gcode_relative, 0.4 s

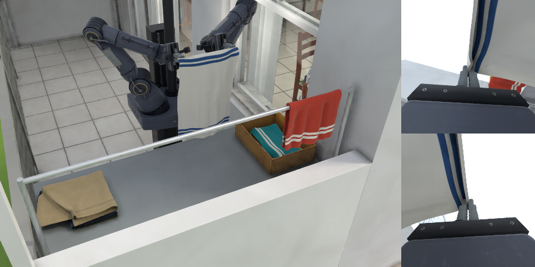R 403 -117 1382, 95 0 32, -32 0 95, 3. L 404 115 1380, 95 1 32, 32 0 -95, 3. Base. Camera 1794 -693 2143, -72 34 -60, 43 90 0

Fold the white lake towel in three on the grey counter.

T1 G91 G1 X35.2 Y-1.1 Z-11.2 A0.1 B2.2 C-0.1 S1.1
T2 G91 G1 X34.1 Y-1.2 Z-11.0 A0.0 B2.1 C-0.3 S0.6
